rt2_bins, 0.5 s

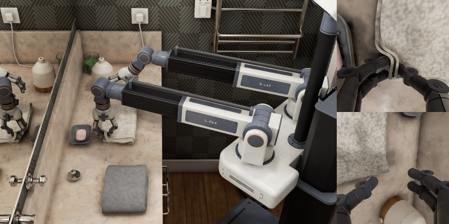R 741 284 114, 43 41 -80, 54 59 60, 46, tips 0 -32 145, 12 31 147, -12 31 147. L 623 441 37, 0 0 -100, -68 -74 0, 10, tips 0 14 145, 12 -14 146, -12 -13 147. Camera -540 1280 1308, 53 -56 -63, -72 -70 1

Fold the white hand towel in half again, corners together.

0 128 128 128 128 128 128 162 128 128 128 128 128 128 128 128 128 125 125 128 128 128 128 255 128 122 128 128 134 128 128 134 128
